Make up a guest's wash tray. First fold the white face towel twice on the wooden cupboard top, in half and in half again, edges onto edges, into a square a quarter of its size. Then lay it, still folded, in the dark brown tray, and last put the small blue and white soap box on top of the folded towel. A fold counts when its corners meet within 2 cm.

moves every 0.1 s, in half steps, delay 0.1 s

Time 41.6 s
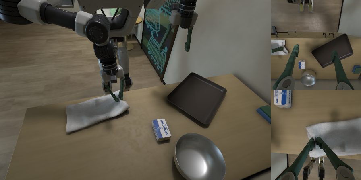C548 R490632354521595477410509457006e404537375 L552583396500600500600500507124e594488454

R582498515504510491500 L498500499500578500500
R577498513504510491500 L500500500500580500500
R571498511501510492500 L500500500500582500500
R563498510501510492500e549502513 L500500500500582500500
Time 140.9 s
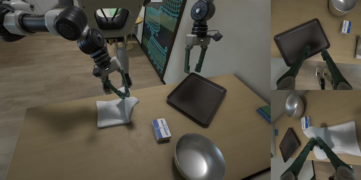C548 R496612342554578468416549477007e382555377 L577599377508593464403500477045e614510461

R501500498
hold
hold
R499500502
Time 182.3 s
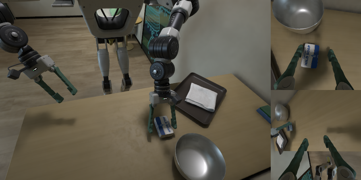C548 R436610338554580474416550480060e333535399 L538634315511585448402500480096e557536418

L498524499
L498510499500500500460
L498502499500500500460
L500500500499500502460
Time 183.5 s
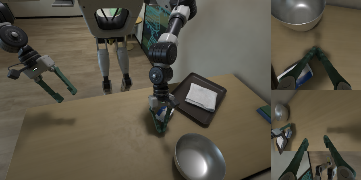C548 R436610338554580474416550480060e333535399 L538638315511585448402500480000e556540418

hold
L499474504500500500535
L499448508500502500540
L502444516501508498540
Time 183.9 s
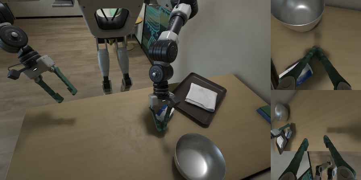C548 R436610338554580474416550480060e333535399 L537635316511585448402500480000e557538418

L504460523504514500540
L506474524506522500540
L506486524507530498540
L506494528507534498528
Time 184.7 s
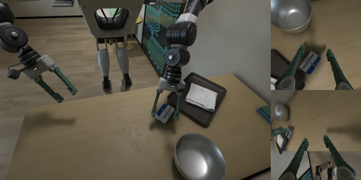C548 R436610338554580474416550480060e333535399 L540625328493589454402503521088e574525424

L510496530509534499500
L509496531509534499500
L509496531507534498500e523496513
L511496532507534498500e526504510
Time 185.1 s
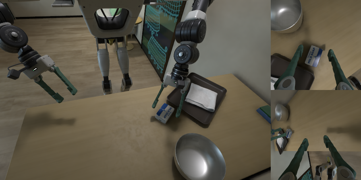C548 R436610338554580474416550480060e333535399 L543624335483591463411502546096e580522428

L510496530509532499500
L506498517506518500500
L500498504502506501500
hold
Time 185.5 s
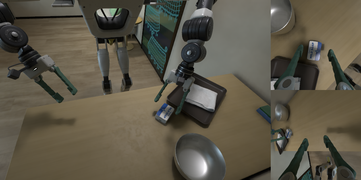C548 R436610338554580474416550480060e333535399 L544624339477593470421500561096e583521429

hold
L500522500
L502544501
L502552501
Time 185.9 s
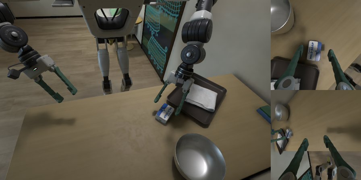C548 R436610338554580474416550480060e333535399 L544627340477593470421500561096e583522429

L501548498
L500544500500498500500
R500500500 L500536500
L500522500
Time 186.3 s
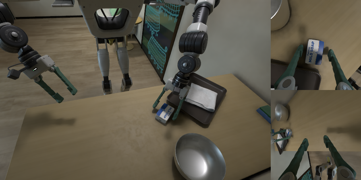C548 R436610338554580474416550480060e333535399 L544637339477593471421500561096e582530428

hold
hold
L500500500500500500460
L500500500500500500460
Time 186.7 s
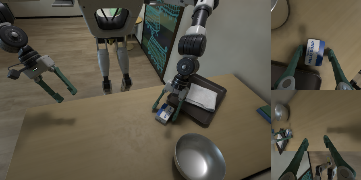C548 R436610338554580474416550480060e333535399 L544639339477593470421500561096e582532427

L500500500500500500460
L500500500500500500460
L500500500500500500460
L500500500500500500490
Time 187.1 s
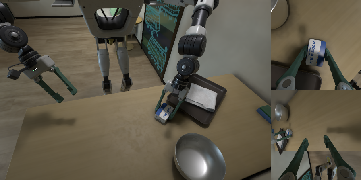C548 R436610338554580474416550480060e333535399 L544639339477593470421500561061e582532427

L500500500500500500490
L500500500500500500490
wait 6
L502498501
hold
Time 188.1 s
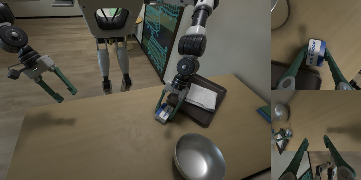C548 R436610338554580474416550480060e333535399 L544639339477593470421500561060e582532427

L500498500
hold
hold
L502474501
L505446504
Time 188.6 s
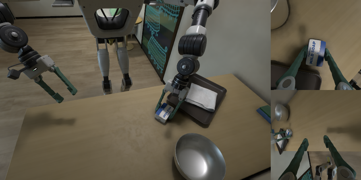C548 R436610338554580474416550480060e333535399 L545638340477593471421500561060e582531427

L521426512
L538424523500498500500
L560436532500494500500
L576460541502492501500
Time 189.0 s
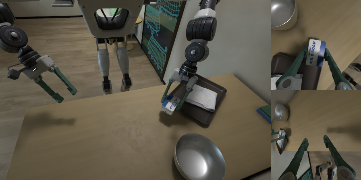C548 R436610338554580474416550480060e333535399 L551623343478593469420501559060e588522432

L585482546502492501500
L589494548502492501500
L589498548500492500500e561506558
L587498547500492500500
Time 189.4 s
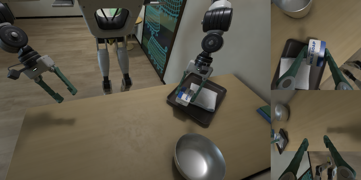C548 R436610338554580474416550480060e333535399 L570619353480593468416500554060e601517444

L588498549502492501500
L587498547502492501500
L580508542500492500500e544520554
L570518536501494498500
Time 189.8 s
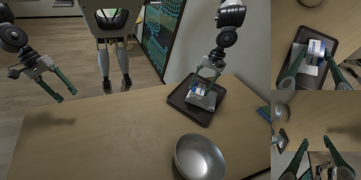C548 R436610338554580474416550480060e333535399 L590619363481593467413500549060e613519457

L555534530
L539544522500498500500
L521540512
L511532504
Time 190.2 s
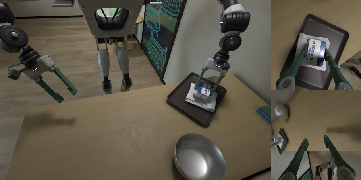C548 R436610338554580474416550480060e333535399 L601627369482593467412500547060e619524464

L504528501
L500524500
L500514500
hold
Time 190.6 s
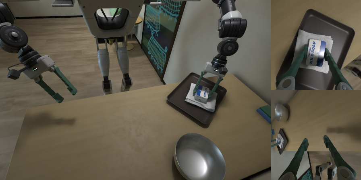C548 R436610338554580474416550480060e333535399 L601633369482593467412500547060e619528463

L499500502
hold
L500500500500500500516
hold
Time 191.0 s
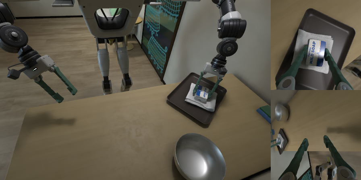C548 R436610338554580474416550480060e333535399 L601633369483593467412500547060e619528463

L498498499
L498478499
L500452500500500500518
L502432505
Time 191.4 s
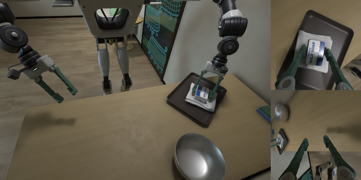C548 R436610338554580474416550480060e333535399 L601629369483593467411500547079e619528464

L505422510500500500540
L508418518
L511420521e504454529
L510432519
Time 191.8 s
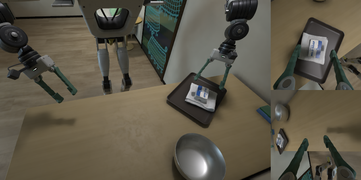C548 R436610338554580474416550480060e333535399 L603612372483592466411501546119e621520469

L509450516
L505474509
L502492501
hold
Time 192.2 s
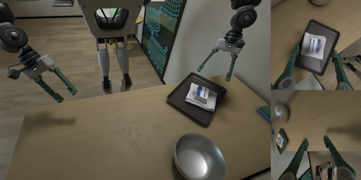C548 R436610338554580474416550480060e333535399 L604603375483593466411500546124e622514474

hold
hold
hold
hold
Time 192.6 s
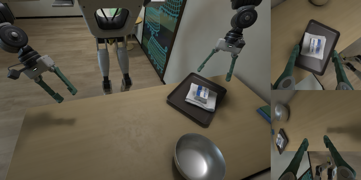C548 R436610338554580474416550480060e333535399 L604603375483593466411500546124e622514473

hold
hold
hold
hold
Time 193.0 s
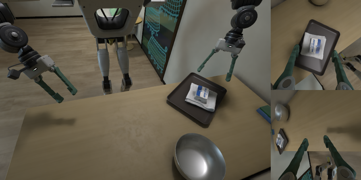C548 R436610338554580474416550480060e333535399 L604603375483593467411500546124e622514473

done
